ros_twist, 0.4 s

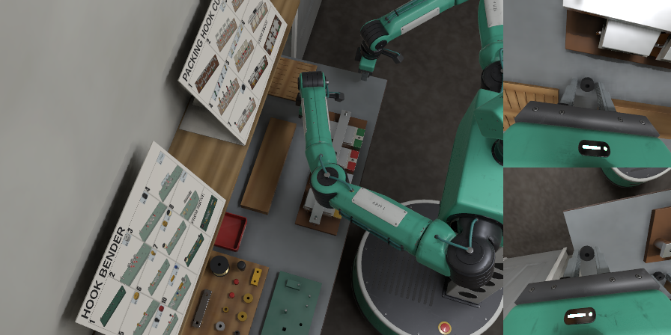R 440 -416 54, 0 0 -100, -1 100 0, 27. L 582 -221 12, 0 0 -100, -1 100 0, 38. Base. Camera 387 742 1755, 17 -38 -91, -95 -31 -4

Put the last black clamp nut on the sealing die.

right_twist: {linear: {x: 0.000, y: 0.000, z: 0.000}, angular: {x: 0.00, y: 0.00, z: 0.00}}
right_gripper: {position: 0.010}
left_twist: {linear: {x: 0.000, y: 0.002, z: -0.020}, angular: {x: 0.00, y: 0.00, z: 0.00}}
left_gripper: {position: 0.038}
cmd_vel: {linear: {x: 0.000, y: 0.000}, angular: {z: 0.000}}
